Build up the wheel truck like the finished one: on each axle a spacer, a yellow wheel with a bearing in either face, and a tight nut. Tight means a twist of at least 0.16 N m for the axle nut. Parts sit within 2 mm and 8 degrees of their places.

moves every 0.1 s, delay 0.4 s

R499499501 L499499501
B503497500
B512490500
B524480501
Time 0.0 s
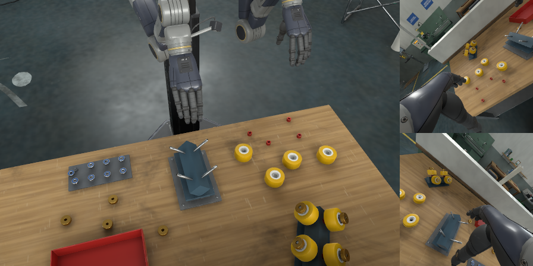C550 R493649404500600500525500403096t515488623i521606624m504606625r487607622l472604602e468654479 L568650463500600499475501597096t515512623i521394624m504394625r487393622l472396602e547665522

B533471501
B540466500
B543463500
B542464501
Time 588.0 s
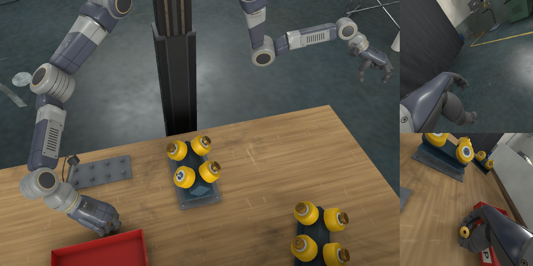C550 R431713346500600500598500481021t515527624i524563626m506564625r490540563l479539557e394647422 L666697485521597486407524526062t515492624i524415625m506415625r490460567l479461559e559680508

hold
Rr500501497l500501498
hold
R500499501
R500495501r500501498l500501498
R499490501
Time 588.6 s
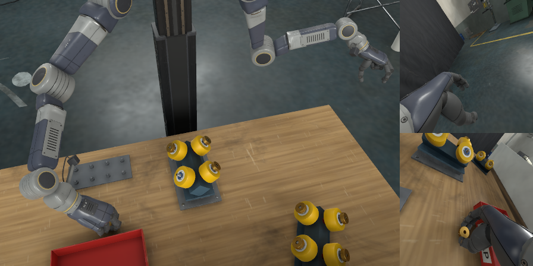C550 R431713346500600500598500481021t515527625i524563626m506564625r490540559l479540554e394647422 L666697485521597486407524526062t515492624i524415625m506415625r490460567l479461559e559680508

R499485501
R501482502r499501499e493492500
R502480503499498498500
R503477503499496496500
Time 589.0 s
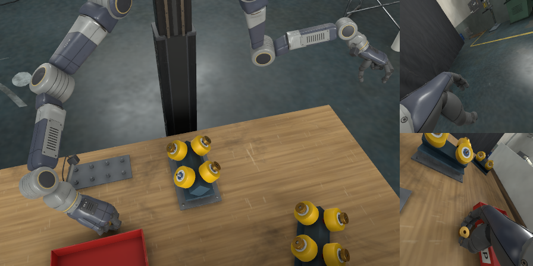C550 R431711346500600500598500482021t515527625i524563626m506564625r490542557l478541551e393646422 L666697485521597486407524526062t515492624i524415625m506415625r490460567l479461559e559680508

R506476504499494494500
R508476505499493493500
R510476507499491492500
R512476509498489490500
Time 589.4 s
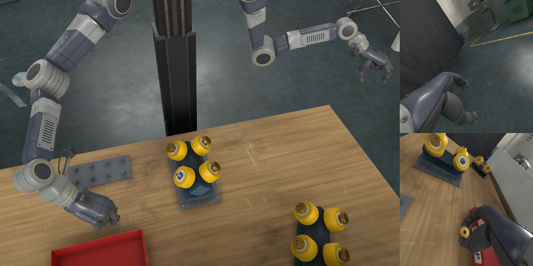C550 R432702347502600499599497485021t515527625i524563626m506564625r490542556l478541551e390644422 L666697485521597486407524526062t515492624i524415625m506415625r490460567l479461559e559680508

R515478511498488489500
R516480513498488489500e502499497
R516482513498488489500
R516484512498487489500
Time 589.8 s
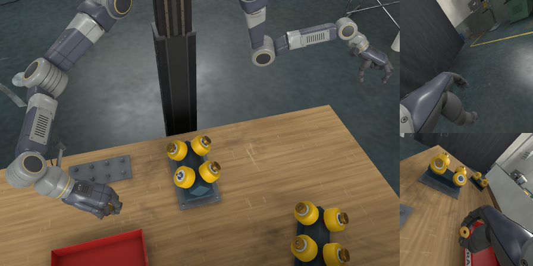C550 R437692349515599498599485499021t515527625i524563626m506564625r490542556l478541551e390643422 L666697485521597486407524526062t515492624i524415625m506415625r490460567l479461559e559680508

R518486512498487488500
R519487511498487488500
R520489511498488488500
R521490511498488489500
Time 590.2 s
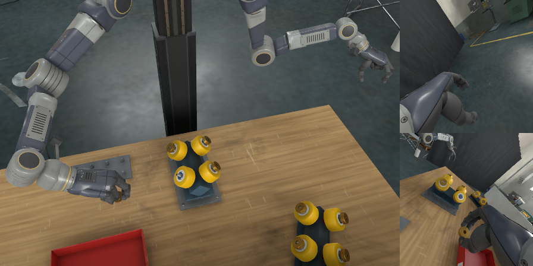C550 R445684355532595499593469518021t515527625i524563626m506564625r490542556l478541551e392644421 L666697485521597486407524526062t515492624i524415625m506415625r490460567l479461559e559680508

R521492512498487489500
R521494512498487489500e515500490
R521497511498488489500
R520498510499489490500
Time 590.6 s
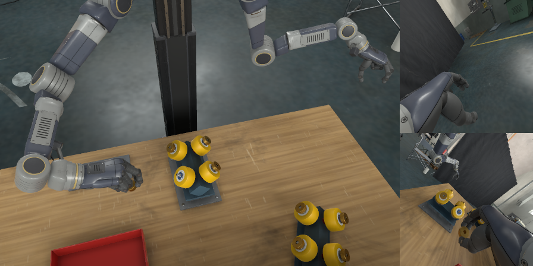C550 R454679359547588503583455534021t515527625i524563626m506564625r490542556l478541551e395645419 L666697485521597486407524526062t515492624i524415625m506415625r490460567l479461559e559680508

R519500511499491491500
R518502510498492492500
R516504509499492493500
R515505507499493495500
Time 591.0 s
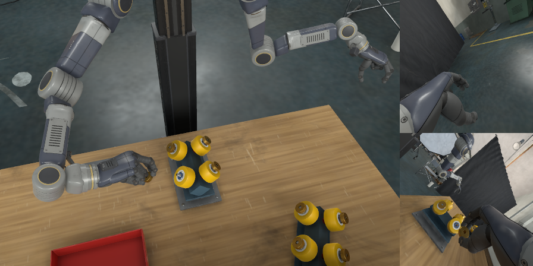C550 R465677364561579512564443551021t515527625i524563626m506564625r490542556l478541551e404646415 L666697485521597486407524526062t515492624i524415625m506415625r490460567l479461559e559680508

R513506506499496496500
R511507506500498498500
R509506505500499499500
R507505503
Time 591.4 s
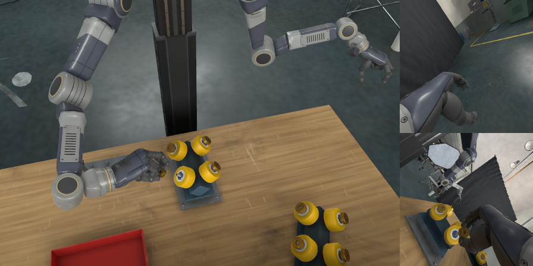C550 R473678368567572518551438560021t515527625i524563626m506564625r490542556l478541551e411647412 L666697485521597486407524526062t515492624i524415625m506415625r490460567l479461559e559680508

R505505502
R504505501
R502503501
hold
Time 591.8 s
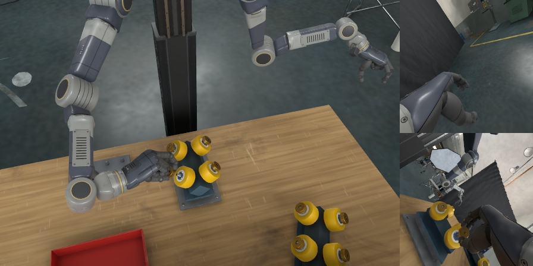C550 R478681369568571519548437561021t515527625i524563626m506564625r490542556l478541551e414649412 L666697485521597486407524526062t515492624i524415625m506415625r490460567l479461559e559680508

hold
hold
hold
hold
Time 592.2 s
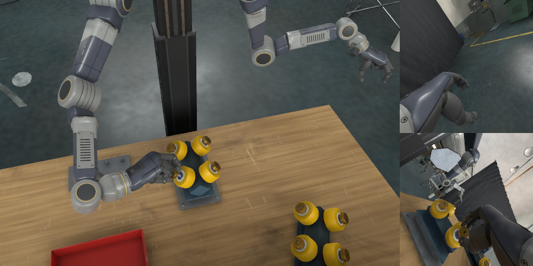C550 R479683369568571519549437561021t515527625i524563626m506564625r490542556l478541551e415649412 L666697485521597486407524526062t515492624i524415625m506415625r490460567l479461559e559680508

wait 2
R499500501500499500500
R499501501
hold
R500500501
R501500501
R501500501
R501500501
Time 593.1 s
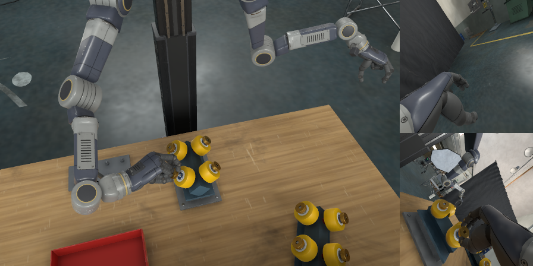C550 R479683369568571520548437561021t515527625i524563626m506564625r490542556l478541551e415649412 L666697485521597486407524526062t515492624i524415625m506415625r490460567l479461559e559680508

R501501502
R500501502e501496498
R500501501
R500501501
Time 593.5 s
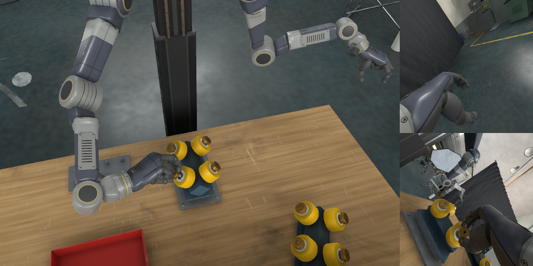C550 R480684369568571520548437561021t515527625i524563626m506564625r490542556l478541551e416649412 L666697485521597486407524526062t515492624i524415625m506415625r490460567l479461559e559680508

R501502502
hold
hold
R499500501
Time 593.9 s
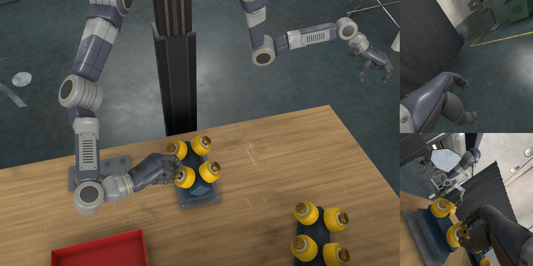C550 R480685370568571520548437561021t515527625i524563626m506564625r490542556l478541551e416648411 L666697485521597486407524526062t515492624i524415625m506415625r490460567l479461559e559679507

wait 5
R499500501503503501500t503519495i498488496r500501500
R500500500507507502500
R500500500512513503500
R499500500517518504500
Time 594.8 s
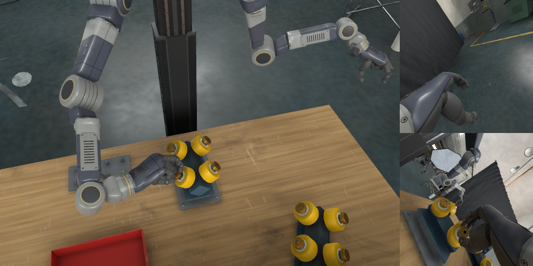C550 R481685370568571520548437561021t515527625i524563626m506564625r490542556l478541551e417648411 L666697485521597486407524526062t515492624i524415625m506415625r490460567l479461559e559679507

R499500500522522505500
R499500500524525506500e477523532
R499500501525527506500
R499500501525527506500
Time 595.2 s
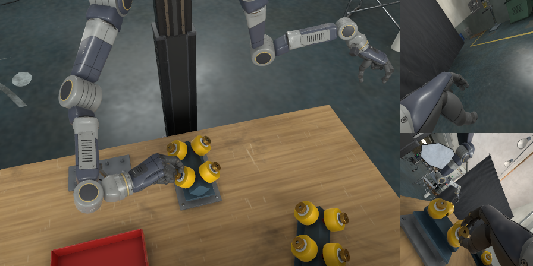C550 R481685370568571520558432544021t515528625i524563626m506564625r490543556l478541551e412654417 L666697485521597486407524526062t515492624i524415625m506415625r490460567l479461559e559679507

R499500500525526506500e485517535
R500500501525526506500
R500500501525527506500
R500500501525527506500e488505526
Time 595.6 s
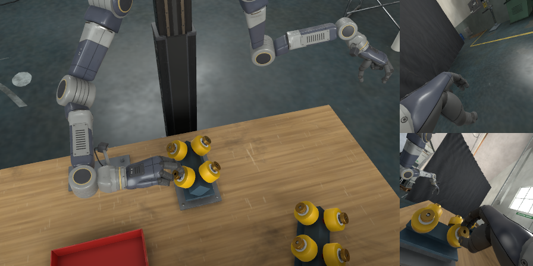C550 R481685370569570520572431493021t515528625i524563626m506564625r490543556l478541551e403664432 L666697485521597486407524526062t515492624i524415625m506415625r490460567l479461559e559680508

R500500501526526506500
R500501500525526506500
R500500501524525506500
R500500501524524506500e490493499
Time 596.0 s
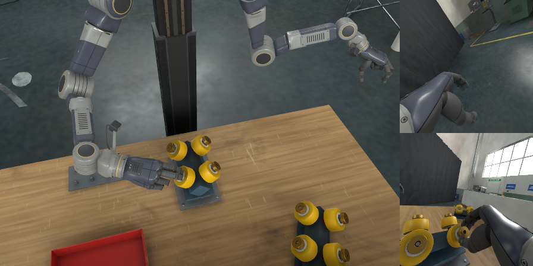C550 R481685370570569518564451441021t515528625i524563626m506564625r490543556l478541551e397668446 L666697485521597486407524526062t515492624i524415625m506415625r490460567l479461559e559680507

R500500501524524506500
R500500501523524506500
R501500501524524506500
R501500501525525506500
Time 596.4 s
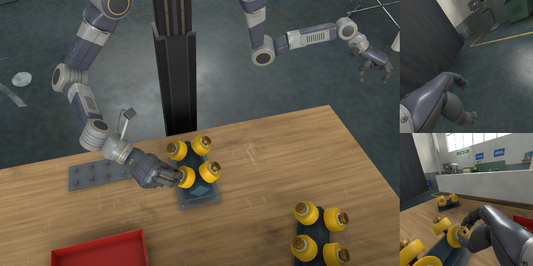C550 R481685370570569517537485408020t515528625i524563626m506564625r490543556l478541551e391666448 L666697485521597486407524526062t515492624i524415625m506415625r490460567l479461559e559680507

R501500501525526507500
R500500501526526507500
R500499501526526507500e514486465
R500499501526526507500
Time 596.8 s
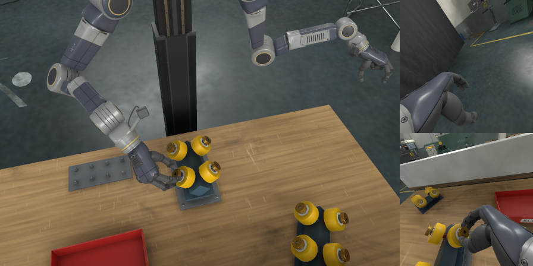C550 R481685370570569516501522402020t514528625i524563626m506564625r490543556l478541551e393664442 L666697485521597486407524526062t515492624i524415625m506415625r490460567l479461559e559680507

R500499501524525506500
R500499500522522505500
R499499500517517504500t505519494i499489496e514487479
R499499501512511503500
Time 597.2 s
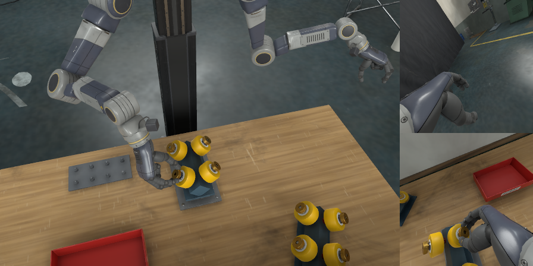C550 R481685370569571515462554425020t514528625i524562626m506564625r490543556l478541551e399659429 L666697485521597486407524526062t515492624i524415625m506415625r490460567l479461559e559680507

R499499501507506502500
hold
hold
hold
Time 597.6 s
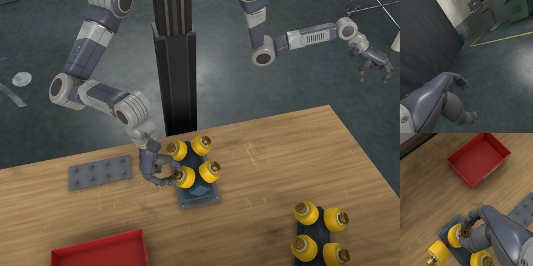C550 R481685370569571514439567457020t514528625i524562626m506564625r490543556l478541551e404654421 L666697485521597486407524526062t515492624i524415625m506415625r490460567l479461559e559680508

hold
Rt504513497i498493498m499494498
Rt501504499i499498499m500498499
Rt500499500i500501500m500501500
Rt500498500i500502500m500502500
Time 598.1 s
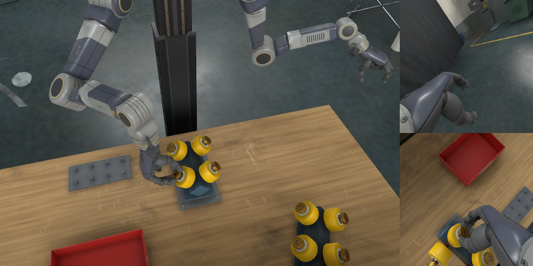C550 R481685370568572515437568462020t514528624i525562626m506564625r490543556l478541551e405654420 L666697485521597486407524526062t515492624i524415625m506415625r490460567l479461559e559680508

Rt500497500i500503500m500503500
Rt500496500i500505500m500504500
R499500501t501493500i500509500m500508500r500500503l501498503
Rt501496500i499507500m500506500r500499504l501498505
Rt501498500r500498507l500499504
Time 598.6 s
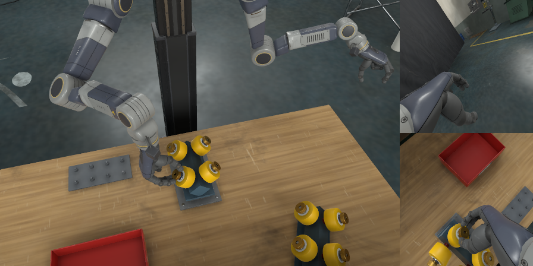C550 R481685370568572515437568462025t514525625i525565626m506567626r490543556l478541551e405654420 L666697485521597486407524526062t515492624i524415625m506415625r490460567l479461559e559680507

Rr500499504l500499502
R499500501499499500500r500500503l500500502
R499500501496496499500r500500502
R500500501491491498500r500500502
